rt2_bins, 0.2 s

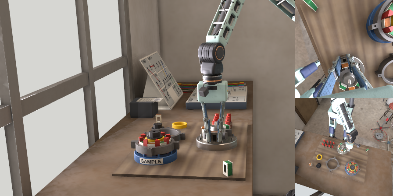R 425 250 66, 0 0 -100, 100 1 0, 23. Base. Camera 272 1652 495, 26 -95 -20, -97 -25 -6

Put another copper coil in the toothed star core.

0 128 122 128 128 128 128 233 128 128 128
